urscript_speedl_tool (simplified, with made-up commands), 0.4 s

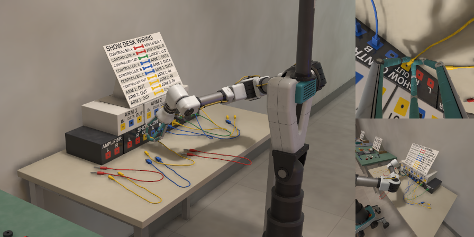R -118 905 2143, -42 85 33, -47 11 -87, 6, tips 0 -19 197, -1 1 197, -7 1 200. Base. Camera 940, 0 35 94, 100 -1 0

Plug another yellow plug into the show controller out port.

speedl(in_tool([-0.017, -0.002, 0.011, 0.01, -0.02, 0.00]), a=5)
rq_move(221)
set_thumb([0.000, 0.000, 0.000])
set_index([0.000, 0.000, 0.000])
set_middle([0.000, 0.000, 0.000])
set_base([0.000, 0.000, 0.000])
